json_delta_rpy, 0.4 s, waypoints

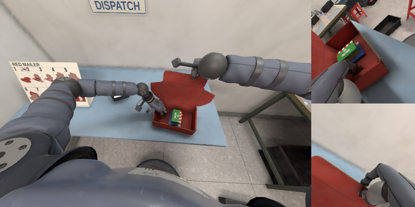R 554 -64 1094, 25 -1 -97, 97 -2 25, 0, tips 14 41 124, 20 52 125, 9 53 125, -10 40 59, -22 40 53. L 452 101 824, 1 13 -99, 2 99 13, 96, tips 15 13 123, 21 -104 125, 3 -111 125, -13 -107 121, -28 -104 102. Base. Camera 119 18 1437, 56 14 -82, 24 -97 0

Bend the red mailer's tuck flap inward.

{"right": {"position": {"x": -7.6, "y": -0.8, "z": -1.2}, "rotation": {"roll": -0.4, "pitch": -15.5, "yaw": 0.1}, "thumb": {"thumb_x": 5.2, "thumb_y": 29.0, "thumb_z": -14.4}, "index": {"index_x": -0.3, "index_y": -14.3, "index_z": -6.6}, "middle": {"middle_x": -4.7, "middle_y": -14.5, "middle_z": -8.0}, "ring": {"ring_x": 0.0, "ring_y": 1.6, "ring_z": -3.1}, "little": {"little_x": -0.1, "little_y": 1.6, "little_z": -2.8}}, "left": {"position": {"x": -1.2, "y": 2.1, "z": -6.4}, "rotation": {"roll": 1.6, "pitch": 0.6, "yaw": 0.0}, "thumb": {"thumb_x": 0.1, "thumb_y": -0.2, "thumb_z": -0.2}, "index": {"index_x": 0.0, "index_y": -1.9, "index_z": -0.1}, "middle": {"middle_x": 1.2, "middle_y": 5.3, "middle_z": 1.8}, "ring": {"ring_x": 0.1, "ring_y": 0.2, "ring_z": -0.2}, "little": {"little_x": 0.0, "little_y": -0.2, "little_z": 0.1}}}
